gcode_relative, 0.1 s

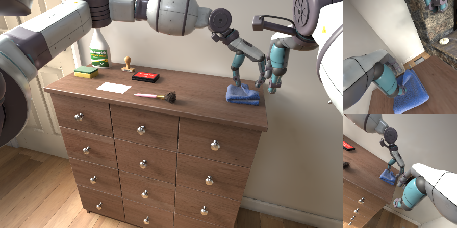R 780 -14 1083, 15 15 -98, 68 70 21, 45, tips 21 26 153, 30 91 155, 6 91 155. L 919 183 974, 9 -10 -99, -70 71 -13, 49, tips 22 -23 153, 30 -93 154, 6 -93 154. Camera 285 -365 1300, 41 75 -52, 88 -47 3

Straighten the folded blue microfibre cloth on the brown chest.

T1 G91 G1 X0.0 Y0.1 Z0.0 A0.0 B0.0 C0.0 S44.8
T2 G91 G1 X-8.1 Y-6.4 Z2.3 A1.2 B1.1 C0.0 S55.2
